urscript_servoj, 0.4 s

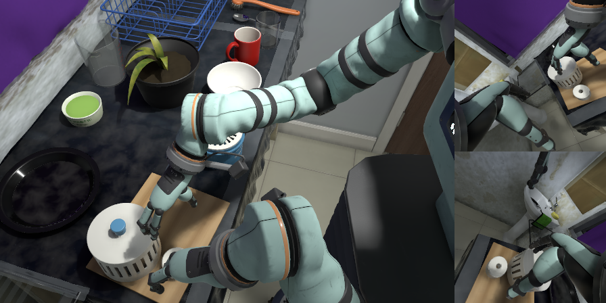R joints 29 18 -29 104 59 -94 28, 456 -51 165, 0 -1 -100, 72 70 -1, 77, tips 13 -6 105, 18 84 105, 3 84 106. L joints 17 -5 -22 128 37 -139 71, 395 89 242, 0 0 -100, -100 0 0, 81, tips 13 10 103, 18 -89 104, 3 -89 105. Torso joints 327. Base. Camera 341 273 768, 4 -62 -78, -100 -5 0
servoj([0.5087, 0.3107, -0.5018, 1.8202, 1.0344, -1.6407, 0.4911]) # right
rq_move(10) # right
set_thumb([0.013, -0.006, 0.105]) # right
set_index([0.018, 0.084, 0.105]) # right
set_middle([0.003, 0.084, 0.106]) # right
servoj([0.3041, -0.0953, -0.3824, 2.2384, 0.6447, -2.4341, 1.2423]) # left
rq_move(0) # left
set_thumb([0.013, 0.010, 0.103]) # left
set_index([0.018, -0.089, 0.104]) # left
set_middle([0.003, -0.089, 0.105]) # left
set_torso([0.327])
set_base([0.000, 0.000, 0.0000])

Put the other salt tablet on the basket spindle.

servoj([0.5305, 0.2759, -0.5627, 1.6241, 1.0420, -1.4321, 0.2086]) # right
rq_move(11) # right
servoj([0.3042, -0.0975, -0.3815, 2.2401, 0.6454, -2.4371, 1.2422]) # left
